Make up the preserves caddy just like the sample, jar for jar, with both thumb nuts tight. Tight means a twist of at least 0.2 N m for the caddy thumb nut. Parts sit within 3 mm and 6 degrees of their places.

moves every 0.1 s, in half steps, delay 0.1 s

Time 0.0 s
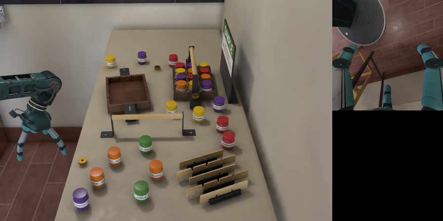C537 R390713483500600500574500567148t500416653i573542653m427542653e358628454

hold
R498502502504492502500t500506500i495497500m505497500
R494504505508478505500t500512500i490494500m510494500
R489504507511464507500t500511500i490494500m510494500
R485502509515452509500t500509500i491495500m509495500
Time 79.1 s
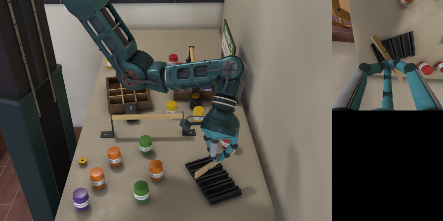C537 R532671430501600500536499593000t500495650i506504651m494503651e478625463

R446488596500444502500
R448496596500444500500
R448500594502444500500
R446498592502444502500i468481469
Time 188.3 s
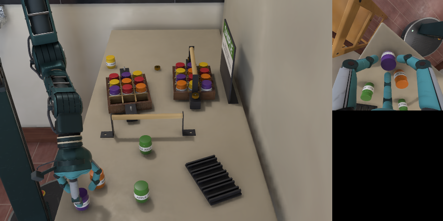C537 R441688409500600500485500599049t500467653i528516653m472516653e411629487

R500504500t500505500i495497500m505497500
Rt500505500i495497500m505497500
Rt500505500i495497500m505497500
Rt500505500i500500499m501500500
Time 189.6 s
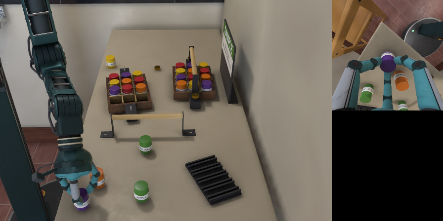C537 R441689409500600500485500599031t500476652i522513652m480512652e411629487

R498466502
R499450506
R506426521500498500500
R515412541500496500500
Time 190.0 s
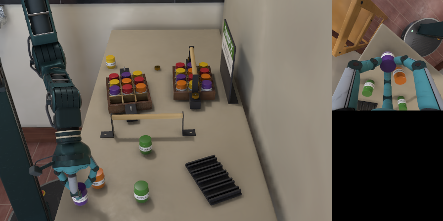C537 R441682410500600500485500599031t500476652i522513652m480512652e410629487

R522422568502496500500
R529440589502494502500
R531460603502494502500
R533476609502494500500
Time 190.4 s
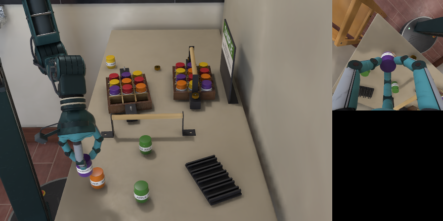C537 R445666423500600499482501598031t500476652i522513652m480512652e410632494

R533488611502492500500
R531496611502492500500
R531500611502492500500
R532502613502494500500
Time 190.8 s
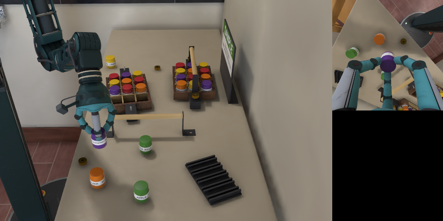C537 R451663446500600499476501597031t500476652i522513652m480512652e408635507

R534502615502494500500
R532502615502492500500
R533502611502492500500
R533500611502494500500m537480473
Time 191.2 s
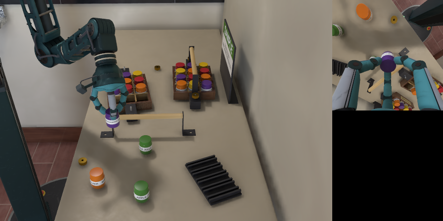C537 R458663470500600499472501596031t500476652i522513652m480512652e403637516

R535498611502494500500m537480473
R537498610502492500500m537480473
R535500609502492498500m537480473
R533504611502492500500m537480473
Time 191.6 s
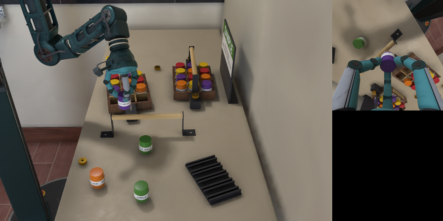C537 R465663493500600499467501594031t500476652i522513652m480512652e402637520

R531510611502494500500m537480473
R531516611502494500500m537480473
R528528599502494500500m537481473
R523538582502494500500m537481473
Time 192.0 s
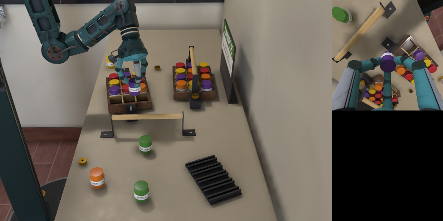C537 R471665517500600499462501593031t500476652i522513652m480512652e406637523

R513544553m537481473
R508540525m537481473
R503530508m537481473
R502520502m537481473
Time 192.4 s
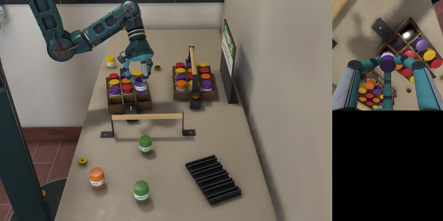C537 R474673529500600500460500592031t500476652i522512652m480512652e408636525

R500512500m537481473
R500506500m537481473
Rm537481473
Rm537481473
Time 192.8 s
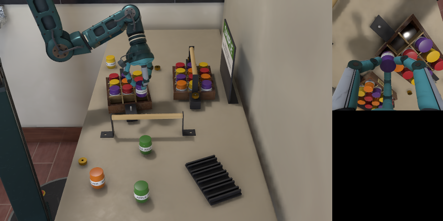C537 R474676529500600500460500592031t500476652i522512652m480512652e407636525

Rm537481473
Rm537481473
R500502500m537481473
R502508500m537481473
R502516500502498500500m537481473
R502524500m537481473
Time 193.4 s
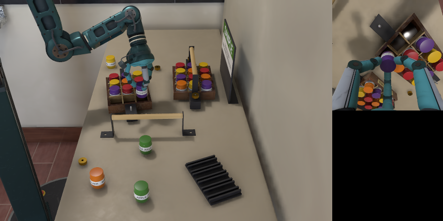C537 R475678529500600500460500591031t500476652i522512652m480512652e407636525

R500528500m537481473
R498528500m537481473
R500528500m537481473
R500522500m537481473
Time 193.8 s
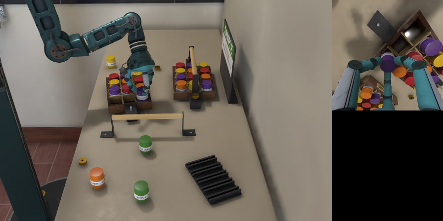C537 R475684529500600501459499591031t500476652i522512652m480512652e406637524

R500514500m537481473
Rm537481473
Rm537481473
Rm537481473
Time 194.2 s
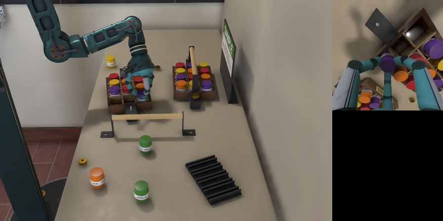C537 R475686529500600501459499591031t500476652i522512652m480512652e405637524

Rm537482473
R500500500t500523488i470483481m530485482
Rt500508497i489494496m511495496
R500498500t500499500i500500501m500500501
R500492500t500499500i501501500m499500500
R500488500t500499499i501501499m499501499
R500478500t500499500i501501499m499501499
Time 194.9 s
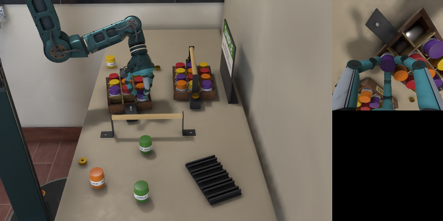C537 R475686529500600501459499591036t500474652i523514653m478513653e405637524

R500468502t500495499i504502499m495503499
R495468512500498500500t500488500i510506500m489506500
R486476527500492500500t500487500i511506500m488507500
R471486554500482500500
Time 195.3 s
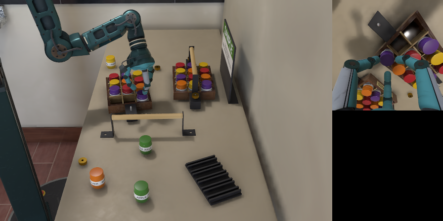C537 R474680530500600501458499591046t500468652i527516652m473515652e406636525

R459496577500474500500
R450498592500472500500
R450498596500470500500
R450496596500470502500
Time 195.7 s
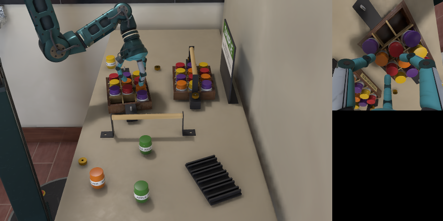C537 R466678545500600500444500583065t500459652i535520652m465520652e402637525

R452496596502470502500
R452498594502468502500
R450502594502468500500
R448502596502470500500
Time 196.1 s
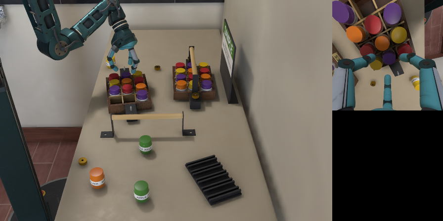C537 R456677565500600500427500568065t500459652i535520652m464521652e401637528

R445502598500470502500
R447502598500468502500
R449502598502468502500
R454502590502472502500
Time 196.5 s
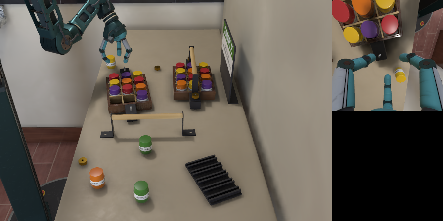C537 R444678586500600499413501550065t500459652i535520652m464521652e402636536

R459502581502474500500
R466502563502480500500
R476502546502486500500
R488506523
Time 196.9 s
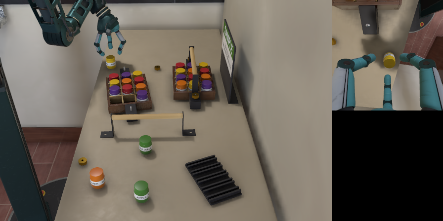C537 R435678603500600499405501532065t500459652i535520652m464521652e402633546

R497512508
R502512498
R502506498
hold
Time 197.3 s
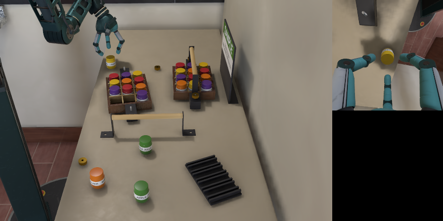C537 R433680606500600500404500530065t500459652i535520652m464521652e401633548

R500500500500498500500
hold
hold
R500518502t500502500i498499500m502499500
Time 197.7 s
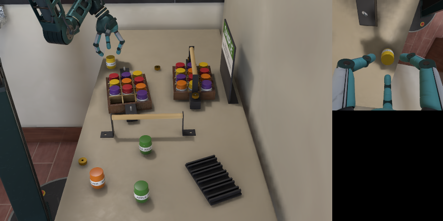C537 R433681606500600500404500529065t500459652i535520652m464521652e401633547

R500534502t500504500i496498500m504498500
R500538502
R500532502t500504500i496498500m504498500
R500520502t500504500i496498500m504498500
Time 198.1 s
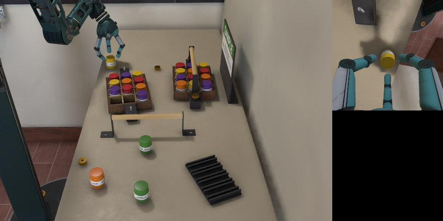C537 R433686606500600500404500529059t500463652i533519652m467519652e401633547

R502510500i496498500m504498500
Rt500504500i496498500m504498500
Ri496498500m504498500
R500500500t500504500i496498500m504498500
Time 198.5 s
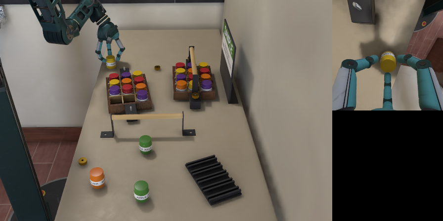C537 R434689606500600500404500529049t500467652i528516652m471517652e401633547

Ri496498500m504498500
Rt500503500i496498500m504498500
Rt500503500i496498500m504498500
Rt500503500i496498500m504498500
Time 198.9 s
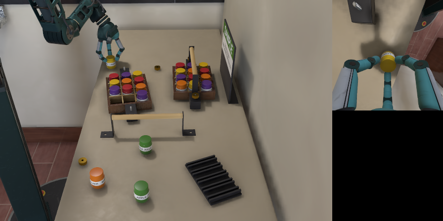C537 R434689606500600500404500529040t500471652i524514652m476514652e401633547

Rt500503500i501500500m504498500
Rt500503501m499500500
Rt500504499i492495497m507496497
Rt500514494i478488490m520488490
Rt500518491i474485486m525485486
Rt500521490i473484484m527484484
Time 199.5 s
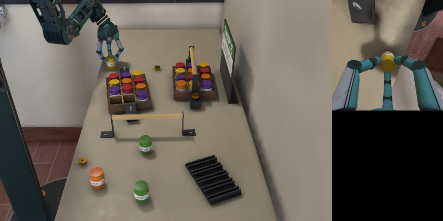C537 R434689606500600500404500529033t500475652i522512652m479512652e401633547

Rt500521490i472484483m527484483
Rm528484483
Rt500522489i471483482m528484482
Ri470483481m529483481
R500498500t500523488i469482480
R500490500m530482480
R500480500t500524487i468482479m531482479
R500464498i467481478
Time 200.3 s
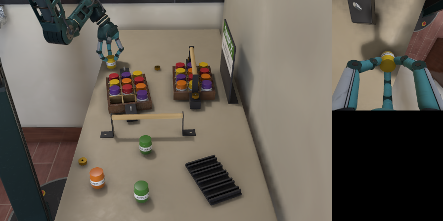C537 R434689606500600500404500529032t500476651i521512652m480512652e401633547

R501448494500500502500t500525487m532481478
R506428478500494502500t500528485i464479474m535479474
R514416459500486500500t500528484
R522424434500480500500
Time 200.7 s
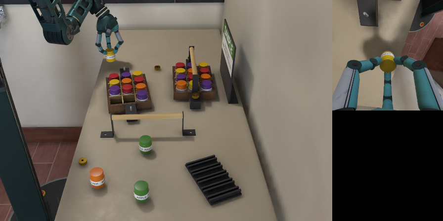C537 R434678605500600500404500527032t500476651i521512652m480512652e401633546

R530442412500480500500
R537462401498486500500
R541476395
R539488393498508500500
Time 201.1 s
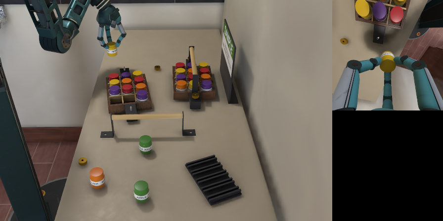C537 R440665587500600500401500515031t500476651i521512652m480512652e401636535

R537496393500520500500
R537500393500534500500
R539500393498544500500
R539502395498554498500
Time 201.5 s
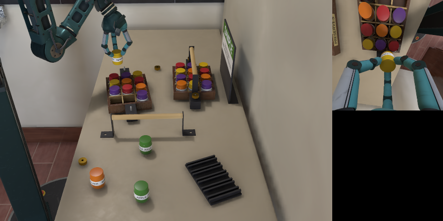C537 R449663565499600501404499528031t500476651i521512652m480512652e397637523

R537506397498562498500
R534510405498564500500
R534516413498564500500
R531528422498560500500
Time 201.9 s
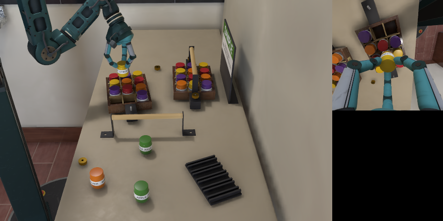C537 R457664543499600501424499565031t500476651i521512652m480512652e395637521

R524538434496554500500
R514542455496538500500
R508540477498522498500
R505532490
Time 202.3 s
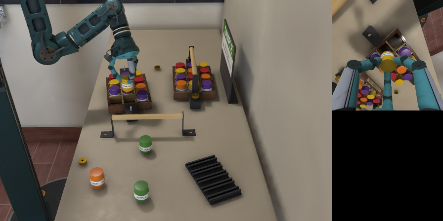C537 R462671529499600501452499588031t500476651i521512652m480512652e396637521

R502520496
R500512500
R500506500
hold
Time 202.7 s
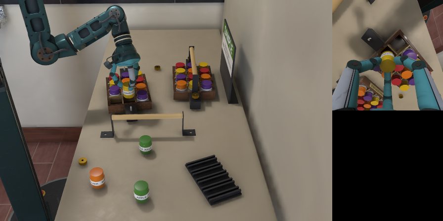C537 R462676527500600500456500590031t500476651i521512652m480512652e395637521

R500500500
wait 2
R500508500
R502516500502500500500
R502524500
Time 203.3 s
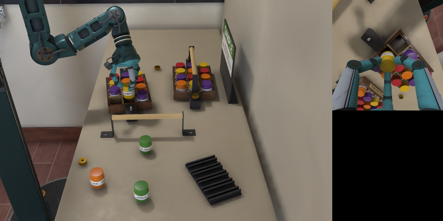C537 R462677527500600500456500590031t500476651i521512652m480512652e395637521

R500526500
R500528500
R500528500
R500522498
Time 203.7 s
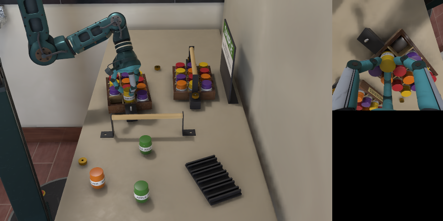C537 R462683527500600501456499590031t500476651i521512652m480512652e394637520

R498514498
hold
hold
hold
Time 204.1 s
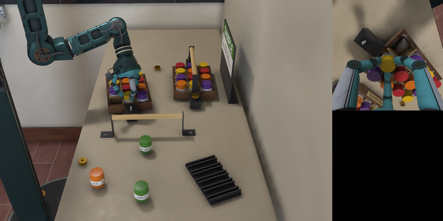C537 R462686527500600501456499590031t500476651i521512652m480512652e393637520

Rt500515494i480488490m519488490
R502498500t500500499i499500500m501500500
R500494500t500499500i501500500m499500500
R500488500t500499500i501501500m499501500
R500478500t500499500i501501500m499501500
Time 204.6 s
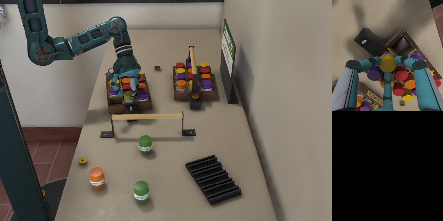C537 R462686527500600501456499590036t500473651i523513653m478513652e393637520

R500468500t500498499i501501499m499501499
R499460492t500490500i508505499m491505499
R498458478500502500500t500486501i512507500m487507500
R495464445500504502500t500489501
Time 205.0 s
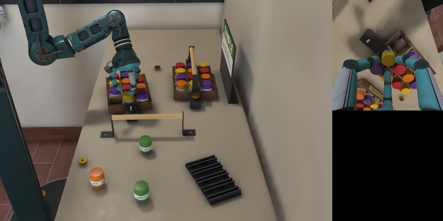C537 R462678526500600501456499590046t500467651i527516652m473515652e394637520

R489474415500504502500
R485486396500504500500
R481492390498506500500
R481496390498506500500
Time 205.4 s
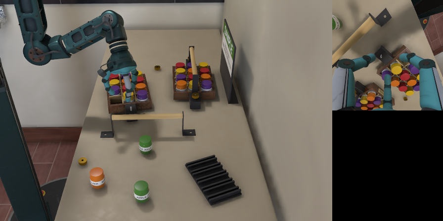C537 R460674508500600502459498591065t500459652i535520652m465520652e391637521

R481498392498506500500
R481500392498506500500
R483500392
R485500390498504500500
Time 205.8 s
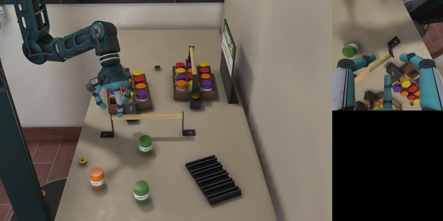C537 R456673485500600502463498593065t500459652i536521652m465520652e391637522

R485500388496506500500
R486498386496506500500
R484498388498506500500
R483502390498506500500
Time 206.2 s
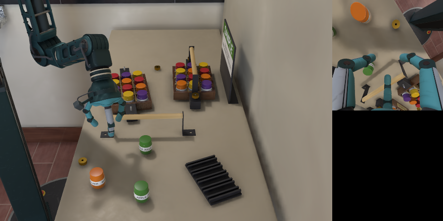C537 R453673461500600501466499594065t500459652i536521652m465520652e398637518

R483506392
R485510398498504500500
R488512407498504500500
R490518431498504500500
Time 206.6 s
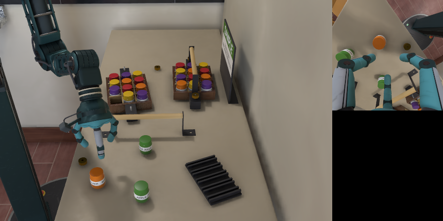C537 R450674439500600501470499595065t500459652i536521652m465520652e406635507

R494524453
R498524480
R499518494
R500512502
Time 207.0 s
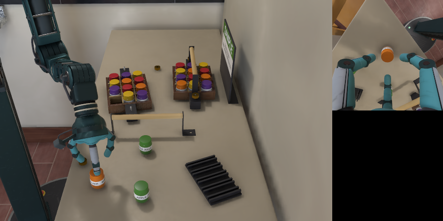C537 R449679430500600501471499596065t500459652i536521652m465520652e408634501

R500508500
hold
hold
hold
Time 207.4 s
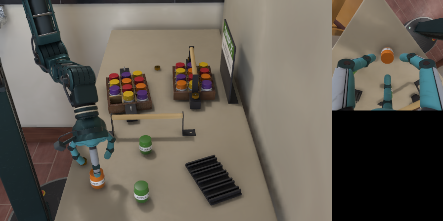C537 R449680430500600501471499596065t500459652i536521652m465520652e408634501

R498516498t500502500i498499500m502499500
R498534496t500504500i496498500m504498500
R498538496
R498532498t500504500i496498500m504498500
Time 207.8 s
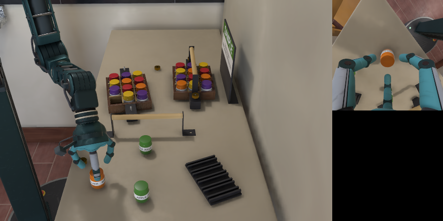C537 R448685429500600501471499596060t500462652i533519652m467519652e408634501

R500522500t500504500i496498500m504498500
R500512502t500504500i496498500m504498500
Rt500504500i496498500m504498500
Rt500504500i496498500m504498500
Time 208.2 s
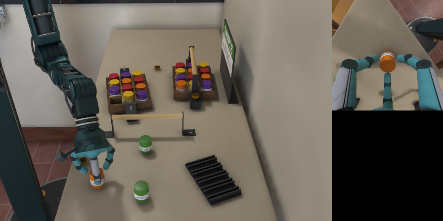C537 R448689429500600501471499596050t500467652i529517652m471517652e407634501

Rt500504500i496498500m504498500
Rt500504500i496498500m504498500
Rt500504500i496498500m504498500
Rt500504500i496498500m503498500
